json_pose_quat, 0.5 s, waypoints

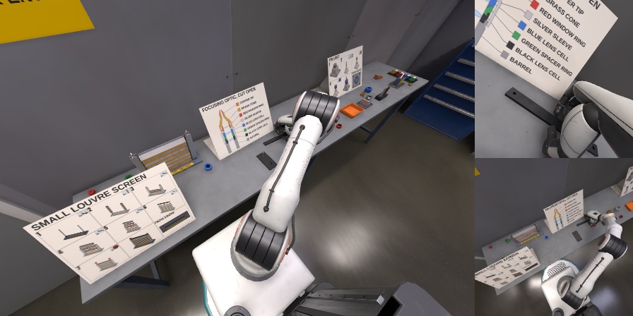R 495 -556 -2, 0 0 -100, 100 -5 0, 15, tips 25 41 155, 25 92 156, 9 62 106, -14 57 93, -30 55 85. Base. Head -34 52. Camera 3 112 778, 51 -34 -79, -56 -83 0
{"arm": {"position": [0.495, -0.556, -0.002], "rotation": [0.001, 0.725, 0.689, 0.001], "gripper": 0.015, "thumb": [0.025, 0.041, 0.155], "index": [0.025, 0.092, 0.156], "middle": [0.009, 0.062, 0.106], "ring": [-0.014, 0.057, 0.093], "little": [-0.030, 0.055, 0.085]}, "base": [0.000, 0.000, 0.000], "head": [-0.592, 0.907]}

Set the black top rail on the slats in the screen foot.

{"arm": {"position": [0.494, -0.562, -0.004], "rotation": [0.000, 0.725, 0.689, 0.001], "index": [0.024, 0.092, 0.158], "ring": [-0.014, 0.057, 0.094]}}
